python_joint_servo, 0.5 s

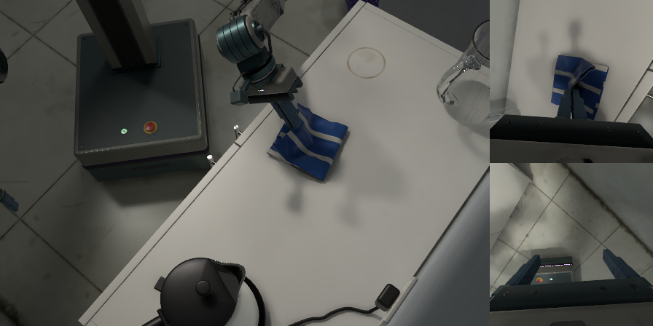R joints 24 0 88 0 -112 0, 599 -240 699, 0 0 -100, 0 -100 0, 110. L joints 17 34 114 10 -104 -28, 571 478 871, 43 39 -82, -39 -74 -56, 2. Torso joints 660. Camera 1101 413 1839, -42 -4 -91, 10 99 -9
right.servo_j([0.421, 0.000, 1.531, -0.001, -1.951, 0.000])
right.gripper.move(0.110)
left.servo_j([0.302, 0.586, 1.993, 0.179, -1.819, -0.496])
left.gripper.move(0.002)
torso.move(0.660)

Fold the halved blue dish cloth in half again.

left.servo_j([0.326, 0.615, 1.973, 0.226, -1.825, -0.497])
left.gripper.move(0.000)
